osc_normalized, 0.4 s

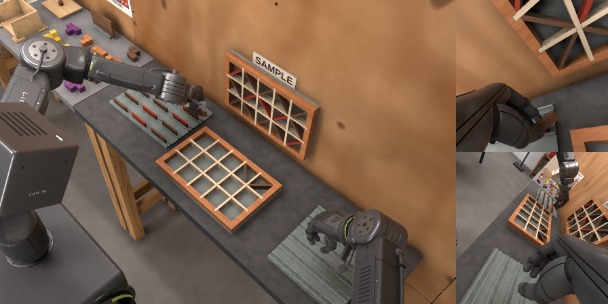R 500 -253 131, 0 0 -100, 17 99 0, 14, tips 13 26 104, 20 53 105, 5 53 105, -9 33 55, -17 33 50. L 618 272 70, 6 0 -100, -89 -46 -5, 1, tips 12 -31 104, 20 -45 105, 5 -46 105, -8 -35 47, -18 -35 43. Base. Camera 41 -435 995, 45 45 -78, 71 -70 0

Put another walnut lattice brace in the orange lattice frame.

[0.000, -0.002, -0.001, 0.000, 0.000, 0.000, 0.65, 0.000, 0.000, 0.000, 0.000, 0.000, 0.000, 0.000, 0.000, 0.000, 0.000, 0.000, 0.000, 0.000, 0.000, 0.000, -0.112, -0.578, -0.002, -0.012, -0.041, 0.275, 1.00, 0.000, 0.000, 0.000, 0.000, 0.000, 0.000, 0.000, 0.000, 0.000, 0.000, 0.000, 0.000, 0.000, 0.000, 0.000, 0.000, 0.000, 0.000]
